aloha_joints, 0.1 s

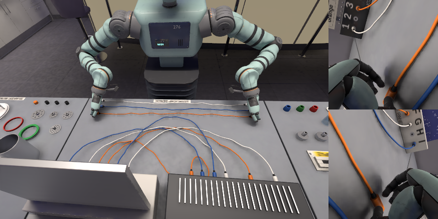R joints -3 61 -14 136 42 -100 68, 358 -376 9, 0 -42 -91, 100 0 0, 11, tips 14 23 91, 14 56 92, 5 36 62. L joints -8 66 -10 134 42 -92 66, 355 409 9, -1 42 -91, -100 -2 0, 11, tips 15 -23 91, 15 -56 92, 6 -37 62. Torso joints 264. Base. Camera 857 60 634, -65 -10 -75, -8 99 -6
[-0.133, 1.150, -0.176, 2.338, 0.736, -1.609, 1.155, 0.13, 0.015, -0.023, 0.091, 0.015, -0.056, 0.092, 0.006, -0.037, 0.062, -0.049, 1.059, -0.251, 2.376, 0.738, -1.749, 1.179, 0.13, 0.014, 0.023, 0.091, 0.014, 0.056, 0.092, 0.005, 0.036, 0.062, 0.264, 0.000, 0.000, 0.000]

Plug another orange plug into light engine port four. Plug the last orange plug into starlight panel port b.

[-0.126, 1.161, -0.190, 2.313, 0.708, -1.532, 1.103, 0.14, 0.015, -0.023, 0.091, 0.015, -0.056, 0.092, 0.006, -0.037, 0.062, -0.056, 1.051, -0.265, 2.364, 0.709, -1.728, 1.174, 0.14, 0.015, 0.022, 0.091, 0.014, 0.056, 0.092, 0.005, 0.036, 0.062, 0.264, 0.000, 0.000, 0.000]
